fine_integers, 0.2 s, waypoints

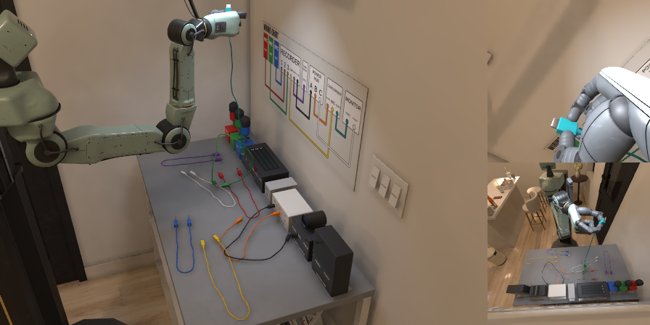R 623 459 1522, 9 100 -3, 99 -10 -7, 6, tips 23 38 128, 24 72 131, 8 54 76, -13 52 67. Base. Camera 612 -1149 1894, 3 85 -52, 100 -4 -1
62324,45906,152220,-13337,-11277,-12113,606,2267,3812,12845,2423,7246,13075,829,5410,7553,-1341,5205,6698,0,0,0

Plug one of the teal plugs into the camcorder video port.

62322,45908,152227,-13339,-11280,-12112,0,2413,4886,12423,2611,6163,12533,831,5329,7604,-1340,5213,6700,7,0,1
